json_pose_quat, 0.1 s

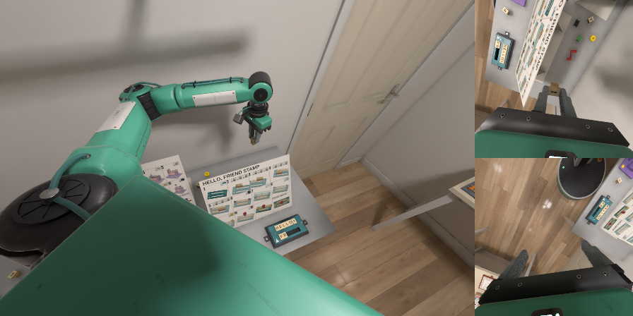R 407 -411 494, 0 0 -100, 0 100 0, 110. L 555 196 375, 1 0 -100, 45 89 0, 23. Base. Head 29 52. Camera 121 35 825, 54 30 -78, 48 -88 0
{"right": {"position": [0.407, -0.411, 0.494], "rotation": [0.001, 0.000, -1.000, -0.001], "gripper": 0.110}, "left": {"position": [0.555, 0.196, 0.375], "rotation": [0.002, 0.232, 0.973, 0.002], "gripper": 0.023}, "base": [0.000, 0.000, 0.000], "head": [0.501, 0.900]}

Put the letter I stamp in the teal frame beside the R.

{"left": {"position": [0.549, 0.189, 0.384], "rotation": [0.001, 0.241, 0.970, 0.002], "gripper": 0.000}}
